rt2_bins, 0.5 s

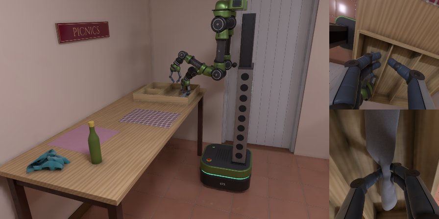R 427 -16 41, 0 0 -100, -100 10 0, 0, tips 0 -3 144, 12 9 146, -12 10 147. L 464 173 212, 0 0 -100, 98 21 0, 13, tips 0 16 145, 12 -15 146, -12 -14 146. Base. Camera -200 2220 726, 33 -88 -34, -94 -34 -3

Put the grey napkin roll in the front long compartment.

0 129 128 127 128 128 128 255 128 127 129 128 128 128 128 128 128 128 128 128 128 128 128 228 128 128 128 128 128 128 128 128 128 128 128 128
